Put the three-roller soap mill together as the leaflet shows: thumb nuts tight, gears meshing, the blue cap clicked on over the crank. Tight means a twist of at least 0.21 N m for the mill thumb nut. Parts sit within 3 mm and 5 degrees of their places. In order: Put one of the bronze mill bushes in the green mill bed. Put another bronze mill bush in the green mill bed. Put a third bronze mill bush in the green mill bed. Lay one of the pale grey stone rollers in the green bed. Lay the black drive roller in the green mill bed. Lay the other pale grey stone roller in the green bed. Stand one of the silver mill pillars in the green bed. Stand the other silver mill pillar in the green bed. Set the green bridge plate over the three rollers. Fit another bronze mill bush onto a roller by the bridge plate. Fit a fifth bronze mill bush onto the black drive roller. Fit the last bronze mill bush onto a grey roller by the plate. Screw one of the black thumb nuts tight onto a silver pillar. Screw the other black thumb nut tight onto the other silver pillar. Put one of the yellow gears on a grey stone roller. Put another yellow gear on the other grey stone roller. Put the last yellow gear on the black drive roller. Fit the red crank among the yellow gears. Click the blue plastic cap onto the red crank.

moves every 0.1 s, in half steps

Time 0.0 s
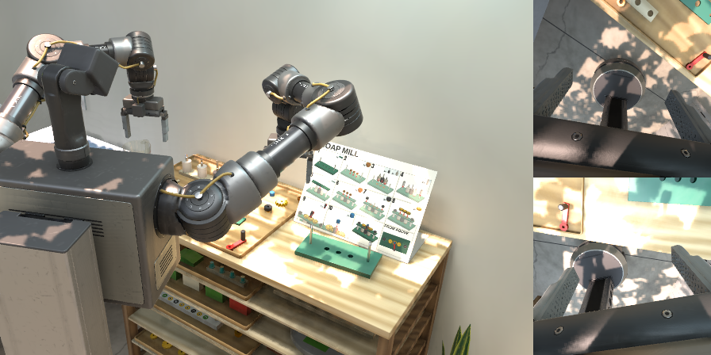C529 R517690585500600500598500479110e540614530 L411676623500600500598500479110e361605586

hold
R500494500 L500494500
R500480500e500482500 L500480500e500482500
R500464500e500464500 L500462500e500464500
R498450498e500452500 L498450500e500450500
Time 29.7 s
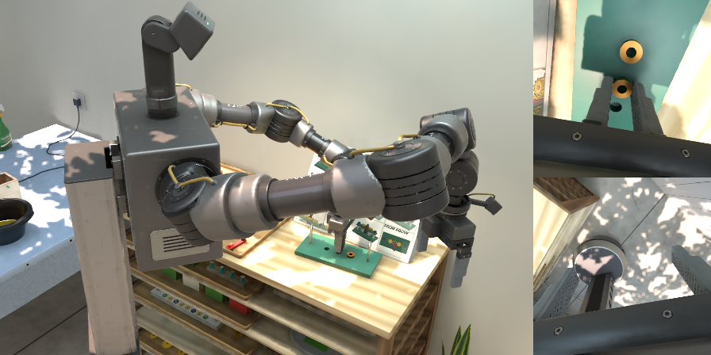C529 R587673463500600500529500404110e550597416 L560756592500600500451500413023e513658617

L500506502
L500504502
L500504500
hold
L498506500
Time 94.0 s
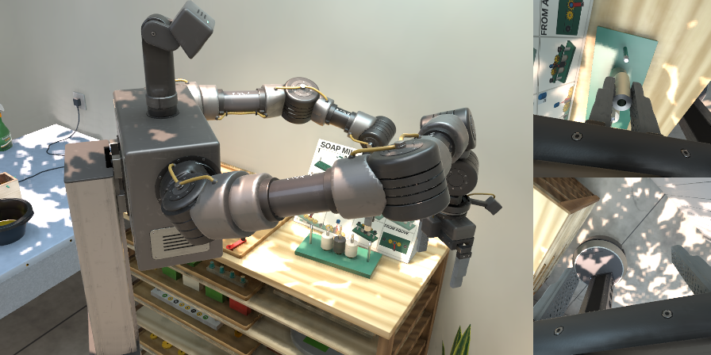C529 R587673463500600500529500404110e550597415 L580726582499600500452500412019e524635598

L519538483
L506532500
L500518502
L500506502
hold
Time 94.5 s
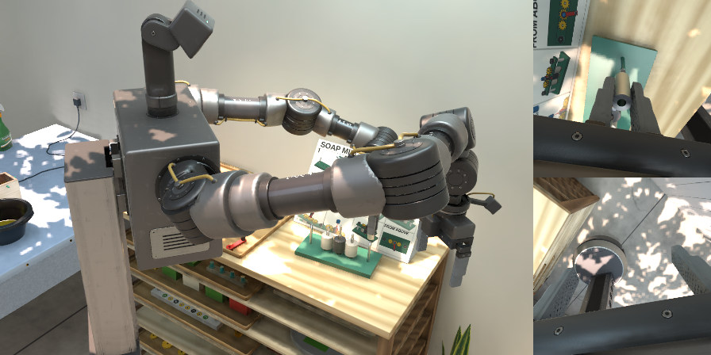C529 R587673463500600500529500404110e550597415 L582731581500600500452500412019e525641591

hold
hold
hold
L498502502
L498506500
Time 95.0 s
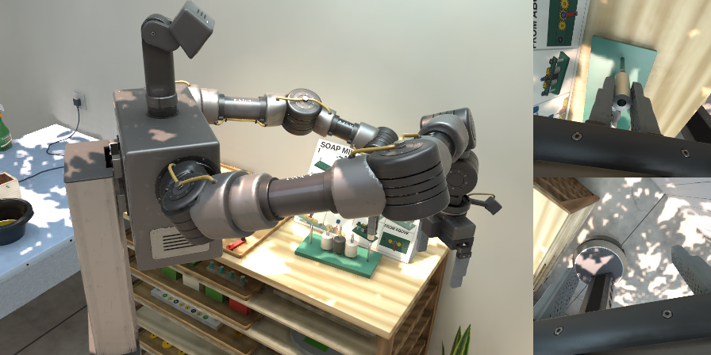C529 R587673463500600500529500404110e550597415 L582732581500600500452500412019e525641591

L500508498
L502508498
L500508498
L500508500
L500506502
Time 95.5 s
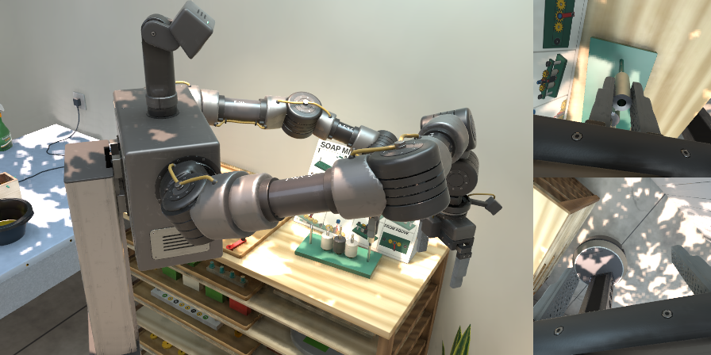C529 R587673463500600500529500404110e550597415 L582734580500600500452500412019e525642590

L498504502
L498502500
L500502500
L500502500
hold
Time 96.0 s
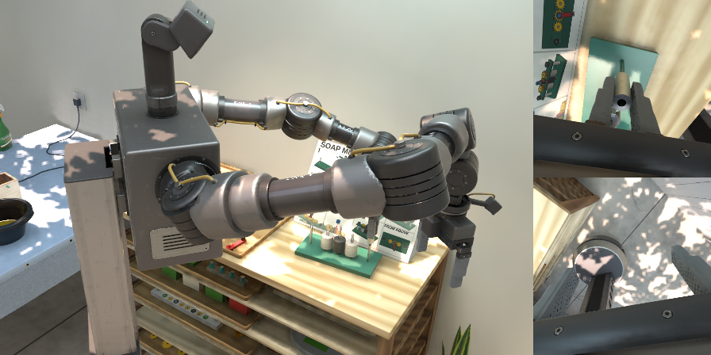C529 R587673463500600500529500404110e550597415 L582735580500600500452500412019e525643589

L498504500
L500506500
L500508500
L500506500
L498508500
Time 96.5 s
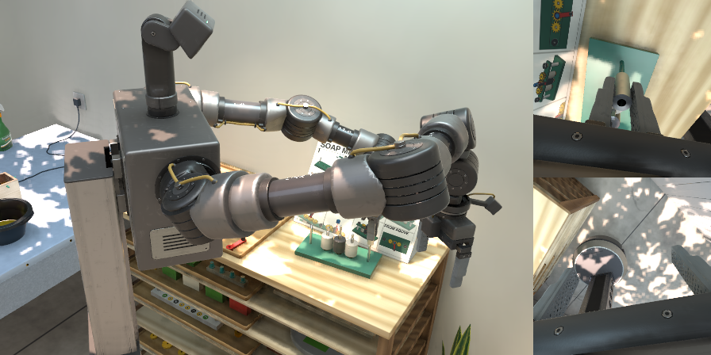C529 R587673463500600500529500404110e550597415 L582736580500600500452500412019e525644589

L498508500
L500506500
L500504500
hold
L500502500
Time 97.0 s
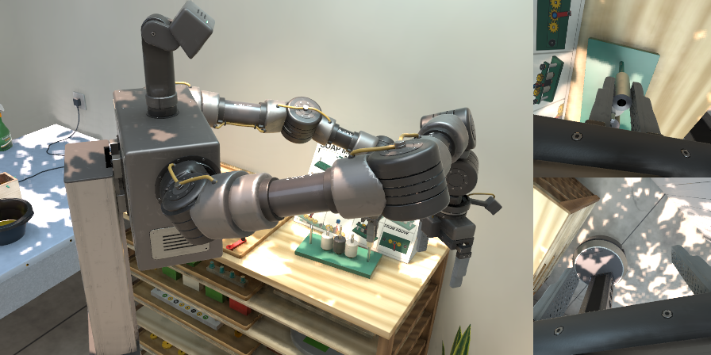C529 R587673463500600500529500404110e550597415 L582738580500600500452500412019e524645588

L500502502
hold
L500504502
L500506500
L498506500
